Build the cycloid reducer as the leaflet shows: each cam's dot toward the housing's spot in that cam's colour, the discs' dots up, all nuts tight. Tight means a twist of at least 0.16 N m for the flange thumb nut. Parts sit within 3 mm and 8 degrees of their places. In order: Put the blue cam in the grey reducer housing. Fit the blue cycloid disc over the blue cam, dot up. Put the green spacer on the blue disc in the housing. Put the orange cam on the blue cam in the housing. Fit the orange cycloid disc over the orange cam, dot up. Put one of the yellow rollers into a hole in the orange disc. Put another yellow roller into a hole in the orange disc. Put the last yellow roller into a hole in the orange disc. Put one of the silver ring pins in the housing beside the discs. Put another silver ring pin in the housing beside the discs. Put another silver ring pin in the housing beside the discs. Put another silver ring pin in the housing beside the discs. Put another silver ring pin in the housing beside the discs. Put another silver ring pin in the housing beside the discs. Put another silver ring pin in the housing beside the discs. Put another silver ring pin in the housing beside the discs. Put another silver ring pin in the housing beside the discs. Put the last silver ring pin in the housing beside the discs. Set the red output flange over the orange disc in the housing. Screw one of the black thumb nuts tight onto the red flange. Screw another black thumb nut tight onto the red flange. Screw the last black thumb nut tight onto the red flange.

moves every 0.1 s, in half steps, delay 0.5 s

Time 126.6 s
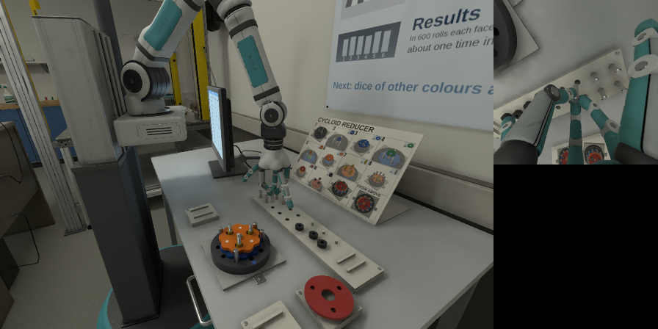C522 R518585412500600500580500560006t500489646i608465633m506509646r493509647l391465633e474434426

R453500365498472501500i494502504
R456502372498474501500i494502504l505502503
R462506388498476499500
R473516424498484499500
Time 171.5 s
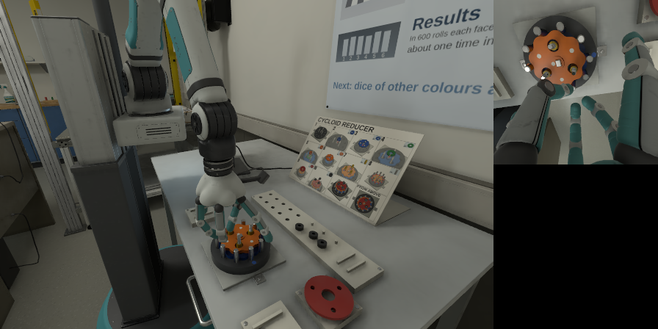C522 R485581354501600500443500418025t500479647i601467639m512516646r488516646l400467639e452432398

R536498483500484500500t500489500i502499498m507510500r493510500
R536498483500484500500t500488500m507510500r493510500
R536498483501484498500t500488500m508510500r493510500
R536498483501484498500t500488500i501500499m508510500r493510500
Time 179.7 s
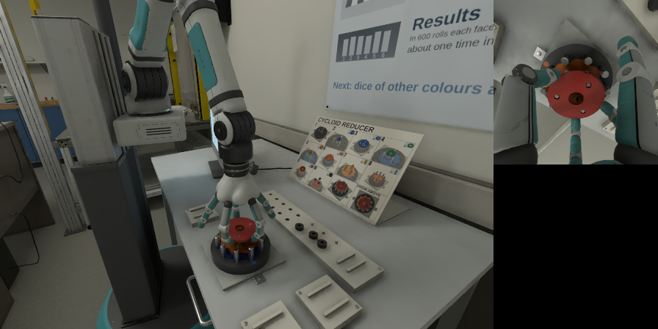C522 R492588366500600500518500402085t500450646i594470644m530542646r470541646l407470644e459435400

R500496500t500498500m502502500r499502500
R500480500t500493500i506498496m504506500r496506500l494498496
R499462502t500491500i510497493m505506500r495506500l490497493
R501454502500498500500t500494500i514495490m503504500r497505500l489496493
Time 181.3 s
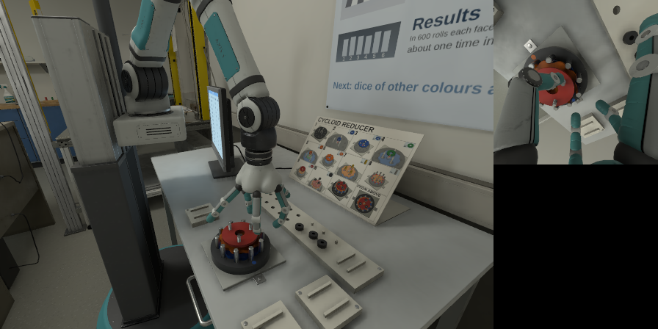C522 R506581366500600500549500413066t500459646i613463629m525534647r476533647l388463629e462434404

R546498500498468499500t500502501m498497501r502498501
R546498500498468499500t500498501i502499498m501501501r499501501
R548498500501466498500t500509497i497501503m495494497r505494497l502500502
R546498500500466500500t500500501i501500500m499499500r500499500l499500499
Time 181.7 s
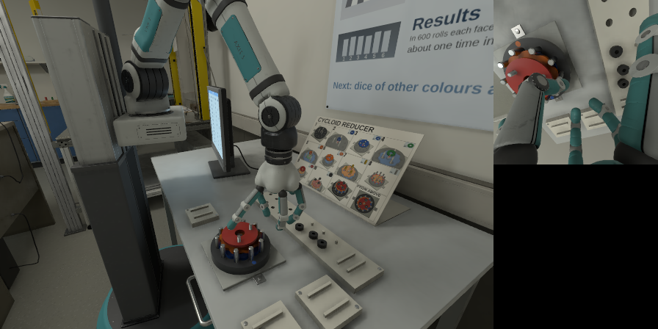C522 R517581366499600500570501428046t500469646i613463629m518525646r482525646l388463629e467437404

R545498502500468500500t500501500i501500500m499498500r501499500
R545500502500468500500t500504498i497501503m497495498r503495498l501500501
R546504500501468498500t500499501i500500499m501501501r499502501l499499499
R541526501501470498500i501500499
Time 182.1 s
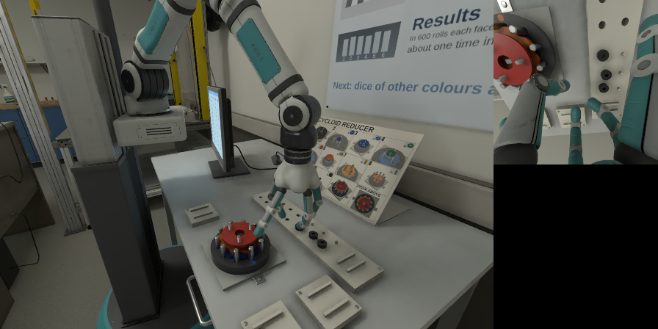C522 R528581366500600500586500448040t500472646i613463629m517523646r484522646l388464630e472441405

R537546500500474500500
R525546500500482500500
R512532501499490498500i503499497
R504514501499496498500
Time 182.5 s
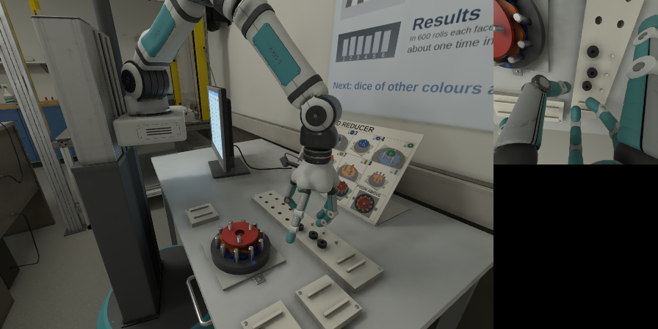C522 R538581366499600500596501472030t500477644i611464631m514519645r486518645l388464630e476446405

R499502502
hold
R498498501
hold
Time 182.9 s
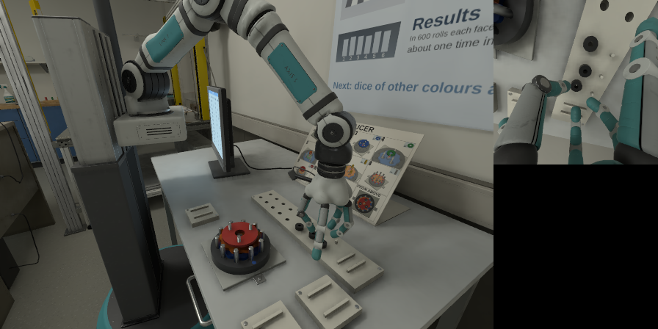C522 R545590366499600500599501489037t500473647i611464631m516522647r484522646l387463629e483456404

R496504501
R496514501
R496528501
R498538501t500502500i502499498m499499500r501499500
R498532501t500505500m497496500r503496500
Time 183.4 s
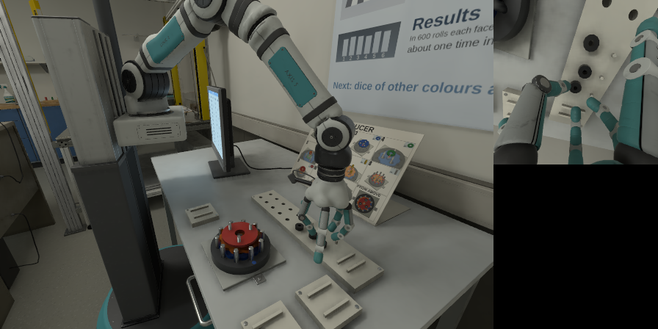C522 R546592366500600500599500490038t500473647i611464631m516522647r484522646l387463629e484457403

R498518501t500505500
R498506501t500505500m497496500r503496500
Rt500505500m497496500r503496500
Rt500505500m497496500r503496500
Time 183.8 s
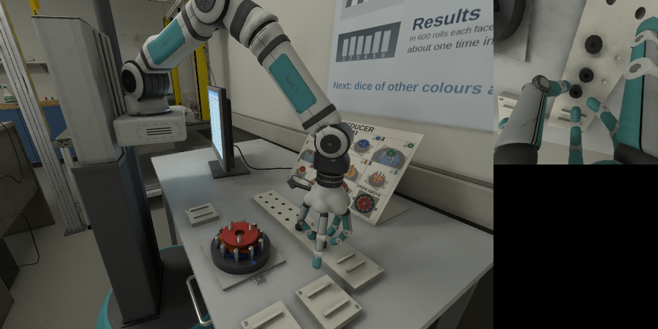C522 R545596366500600500599500490038t500473647i611464631m516522647r484522646l387463629e485459403

Rt500505500m497495500r503496500
Rt500506500m496495500r503496500
Rt500504498m497497498r502497498
Rt500510493i498501502m494492494r505492494l502501502
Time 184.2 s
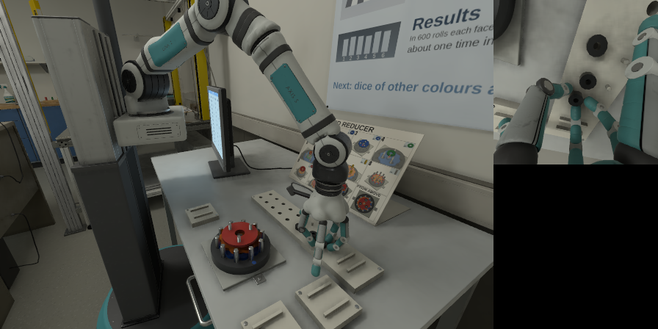C522 R545601366500600500599500490027t500479647i612464630m513518647r487518647l387463629e486463402

Rt500516489i495502505m491488490r509488491l506502505
Rt500517489i492502507m491487490r509487491l507503506
R498496501i492502506m491488491r509488492l506502505
Ri493502506m491488492l506502505
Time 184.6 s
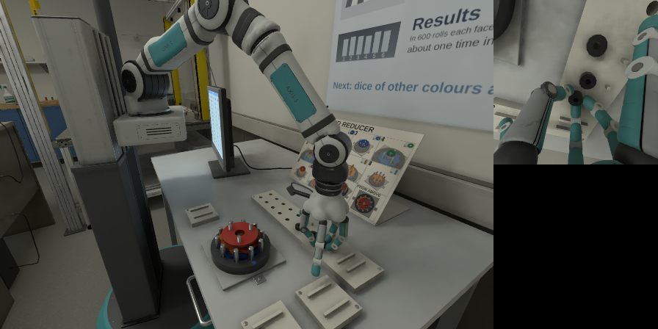C522 R545600366500600500599500490021t500483648i612464630m511515648r489516648l387463629e486463402

Ri495502504l506502505
R498490501i494502504m492488492l506502504
R498478501
R496452501500494500500t500516491i498501501l502501502
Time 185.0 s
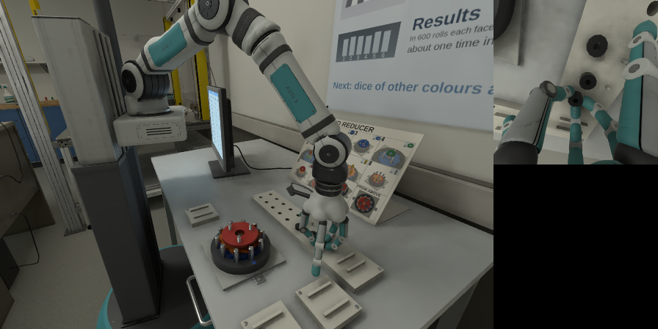C522 R545601366500600500599500490019t500484646i607465634m510514646r489515646l393465634e486463402

R487418501500484500500i497501501l505502503
R472408503500464500500i496501502m491488492
R453422506500438500500i495501503l503501502
R441448505500420500500i495502503l503501501
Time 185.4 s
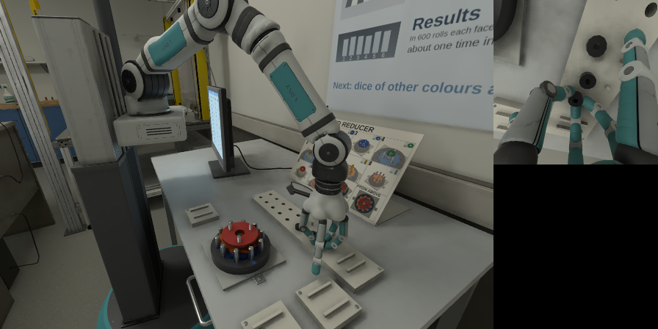C522 R545599366500600500599500490019t500484646i600468640m510514646r489515646l400467640e486462402

R434476505499410502500
R432494507499404502500
R434498507501406502500l504501502
R434498507499408502500
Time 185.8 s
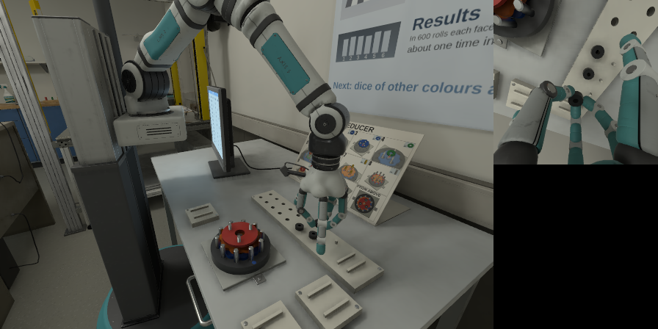C522 R541583367500600500599500511019t500484646i595469642m510514646r489515646l405469642e480451405

R434498507500408500500
R432498505500408500500
R434498505499408502500
R434498505499408502500
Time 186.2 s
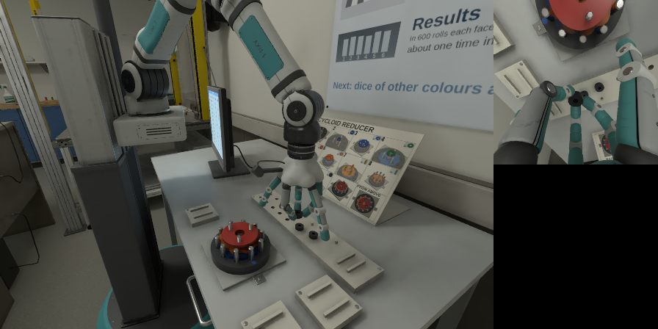C522 R527579368500600500569500572019t500484646i591471645m510514646r489515646l407470643e472440406

R440502507500414500500
R448508507500428500500
R466516503499454502500
R483518502499476502500
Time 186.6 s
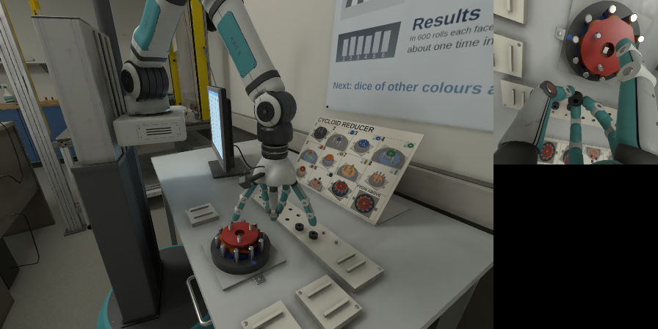C522 R512579369500600500506500600019t500484646i591471645m510514646r489515646l410471645e465435406

R493512502
R498502501500498500500
hold
hold
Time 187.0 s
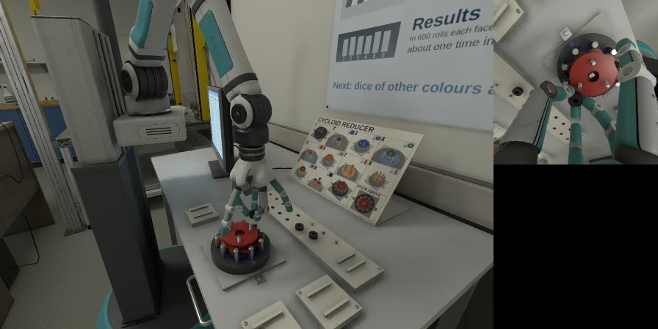C522 R500580370500600500449500586019t500484646i591471645m510514646r489515646l410471645e459431406

R501504498
R501512498
R498514499
R498512501
R498506501
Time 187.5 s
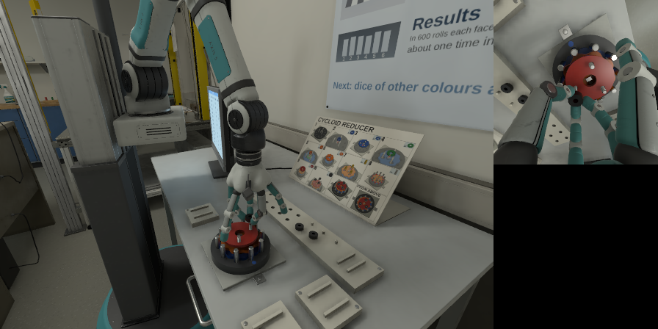C522 R499582370500600500444500583019t500484646i591471645m510514646r489515646l410471645e460432405

R500500500501500498500
hold
hold
R498504501t500518489i499500500m490486491r511486490
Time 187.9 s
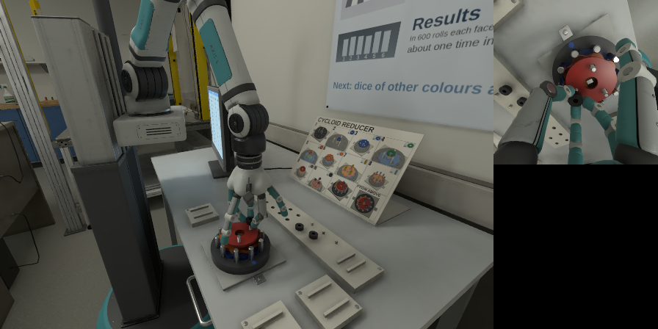C522 R499585369500600500444500583019t500484646i591471645m510514646r489515646l410471645e461434404

R498510501500504500500t500521486m489485489r512484488
R499506502500528500500i499500500m488484489
R499500502500558500500i499500500r512484488
R498498501500582500500
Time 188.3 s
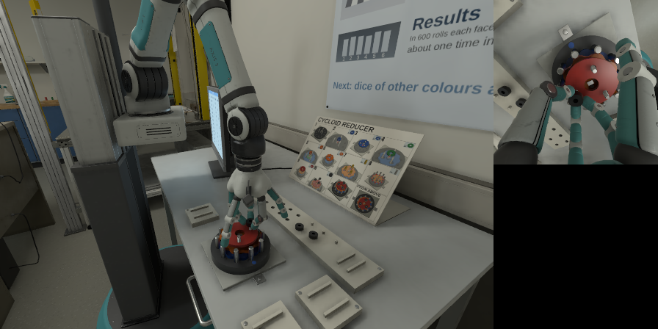C522 R499586369500600500444500583019t500484646i591471645m510514646r489515646l410471645e462435403

R498500501500598500500
R498500501500604500500
R498498501500604500500
R498498499500604500500
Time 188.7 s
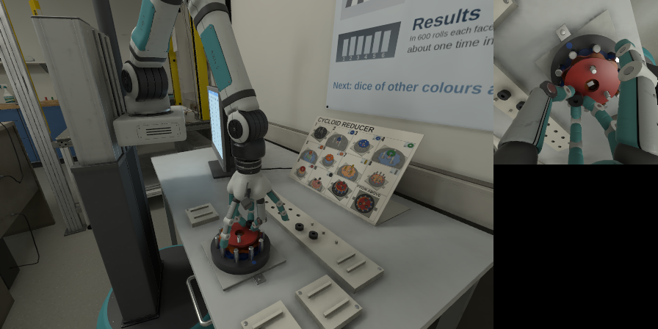C522 R499587369500600500451500587018t500484646i590471645m511514646r490515646l410471645e462435403

R500500500500604500500
R500500500500604500500
R500498500500604500500
R500498500500604500500m486485488r510483489
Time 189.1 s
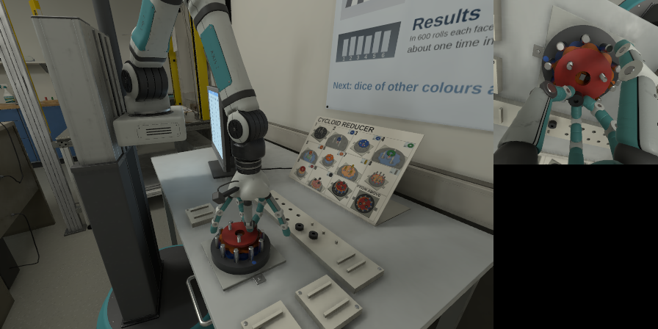C522 R499587369500600500520500598018t500484646i589471645m511514646r490515646l410471645e462435403

R500500500500604500500
R500500500498604499500
R500498500498604499500
R500498500501604498500
